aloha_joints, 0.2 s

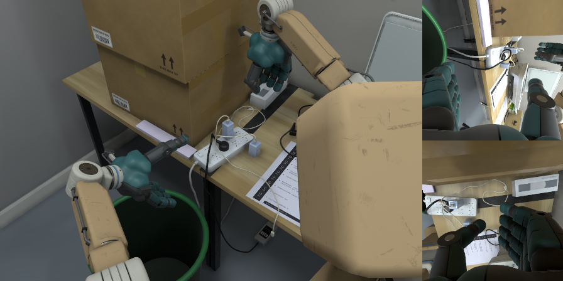R joints 44 59 62 -134 107 -99, 577 -627 957, 10 -8 -99, -7 -99 7, 29, tips 0 -29 180, 43 26 183, 14 26 183, -14 26 183, -43 26 183. L joints 61 -9 31 64 -76 94, 607 -227 858, -13 -86 -49, -6 -49 87, 156, tips 0 97 180, 43 -93 183, 14 -93 183, -14 -93 183, -43 -93 183. Torso joints 466. Camera 67 213 1632, 47 -54 -69, -76 -65 -1
[1.070, -0.153, 0.543, 1.115, -1.328, 1.641, 1.00, 0.000, 0.097, 0.180, 0.043, -0.093, 0.183, 0.014, -0.093, 0.183, -0.014, -0.093, 0.183, -0.043, -0.093, 0.183, 0.761, 1.024, 1.086, -2.340, 1.862, -1.729, 0.19, 0.000, -0.029, 0.180, 0.043, 0.026, 0.183, 0.014, 0.026, 0.183, -0.014, 0.026, 0.183, -0.043, 0.026, 0.183, 0.466]

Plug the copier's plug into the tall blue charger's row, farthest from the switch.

[1.054, -0.154, 0.603, 1.098, -1.348, 1.672, 1.00, 0.000, 0.097, 0.180, 0.043, -0.093, 0.183, 0.014, -0.093, 0.183, -0.014, -0.093, 0.183, -0.043, -0.093, 0.183, 0.761, 1.039, 1.104, -2.322, 1.869, -1.719, 0.19, 0.000, -0.029, 0.180, 0.043, 0.026, 0.183, 0.014, 0.026, 0.183, -0.014, 0.026, 0.183, -0.043, 0.026, 0.183, 0.440]
